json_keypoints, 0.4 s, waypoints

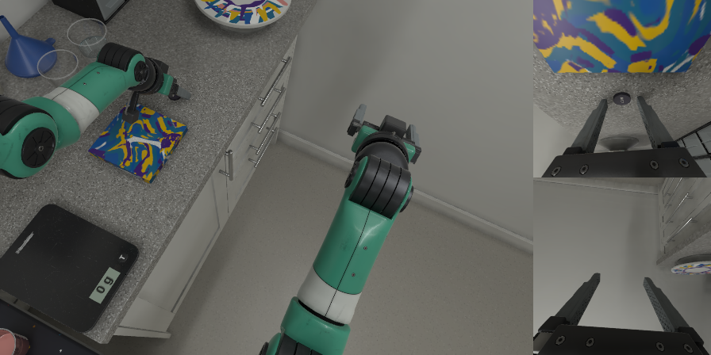R 534 -200 200, 84 0 -54, 0 100 0, 80. L 525 254 15, 50 5 -87, -11 99 0, 54. Base. Camera 109 -125 710, 41 12 -91, 43 -90 8
{"right": {"points": [433.3, -199.9, 265.2, 534.2, -249.9, 200.3, 534.2, -149.9, 200.3]}, "left": {"points": [465.2, 248.4, 118.9, 521.2, 291.1, 14.9, 529.0, 217.4, 15.2]}, "base": [0.0, 0.0, 0.000]}

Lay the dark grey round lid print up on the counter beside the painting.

{"right": {"points": [433.6, -199.8, 265.4, 534.5, -249.8, 200.5, 534.5, -149.8, 200.5]}, "left": {"points": [454.9, 246.3, 130.4, 514.9, 290.4, 29.2, 522.7, 216.6, 28.9]}, "base": [-0.6, 0.1, 0.000]}
